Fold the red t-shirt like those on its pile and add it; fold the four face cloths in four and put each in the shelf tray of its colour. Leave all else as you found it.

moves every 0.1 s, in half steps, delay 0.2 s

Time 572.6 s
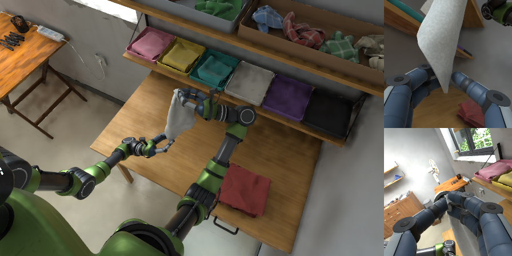C560 R497685390421507561559535573000t500493646i512508647m488505646e511721300 L481764384590466527520477405008t500513646i512487647m488488647e394739322

Lt500495500i500505500m500506500
Lt500495500i500505500m500506500
Lt500494499i500506499m500506499
Lt500498499i500507499m500507499
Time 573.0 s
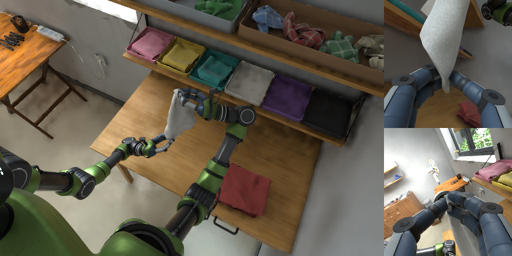C560 R497685390421507561559535573000t500493646i512508647m488505646e511721300 L481764384590466527520477405000t500509646i512491647m488492647e394739322

Lt500496498i500504498m500504498
Lt500489495i500508496m500508496
Lt500483492i500511494m500511494
Lt500480490i500514493m500514493
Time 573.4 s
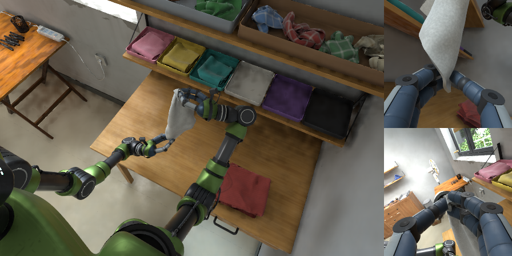C560 R497685390421507561559535573000t500493646i512509647m488505646e511721300 L481764384590466527520477405000t500510647i512493648m488494648e394739322

Lt500482491
L499496498i500513494
R506500493501504497500 L496490500506500504500
R513502489503508497500 L491482504512498508500
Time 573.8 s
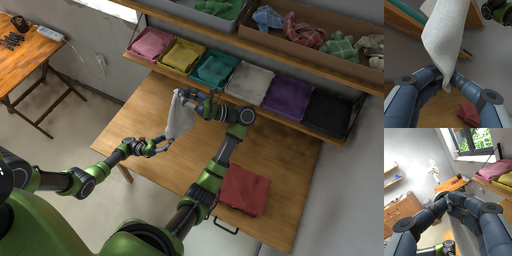C560 R497685390421507561559535573000t500493646i512509647m488505646e511721300 L481764384590466527520477405000t500507646i512494647m488496647e394739322

R521508483504512494500 L486472508521498515500
R527512481505516492500 L482466509529496519500
R529516480506518489500 L481460512531496520500
R531518481508520488500 L481458512534494521500
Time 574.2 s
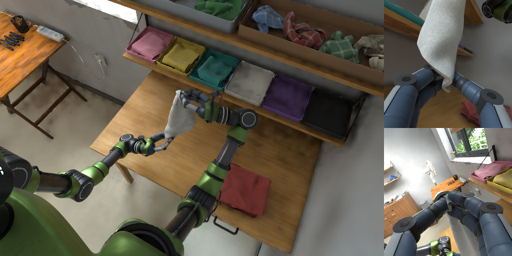C560 R500686389424508565563533570000t500493646i512509647m488505646e511722298 L480761385592469525522486403000t500507646i512494647m488496647e392740320

R530522482508518488500 L484456513534494521500
R530524482506518489500 L484456513534494521500
R527526481506518489500 L484456513532496522500
R526528484506520489500 L483456511532496522500
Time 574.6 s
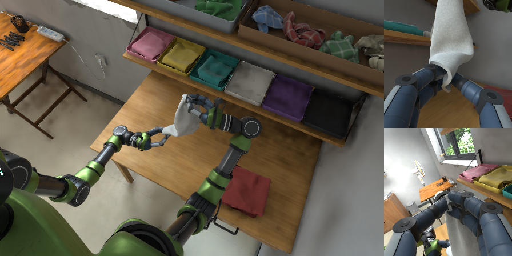C560 R505689386432509573573525564000t500493646i512509647m488505646e511726293 L477755387594476523525508404000t500507646i512494647m488496647e389741315

R526530484508520488500 L483458511534496521500
R524532484508518488500 L483458511535498519500
R524534484506516489500 L483458511536500516500
R522536485503516490500 L482456514537504513500
